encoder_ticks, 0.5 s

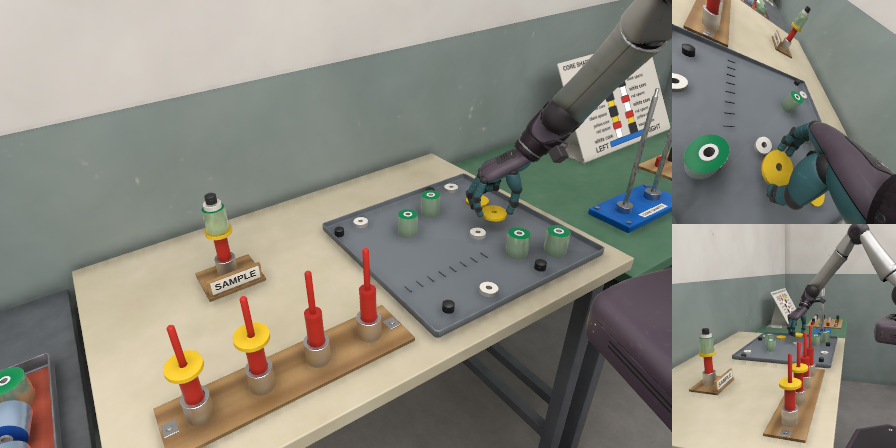R joints 4 41 3 100 55 42 -117, 536 102 54, 0 0 -100, 32 95 0, 48, tips 15 13 124, 24 76 126, 6 76 125, -10 41 61, -21 40 55. Torso joints 630. Base. Camera -308 597 628, 83 -14 -53, -21 -97 -7
2090,2512,2080,3181,2679,2529,720,48,15,13,124,24,76,126,6,76,125,-10,41,61,-21,40,55,630,0,0,2048

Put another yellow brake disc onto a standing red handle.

1930,2352,2112,3293,2679,2458,878,34,15,18,124,24,73,125,6,74,125,-10,41,61,-20,39,56,631,0,0,2048
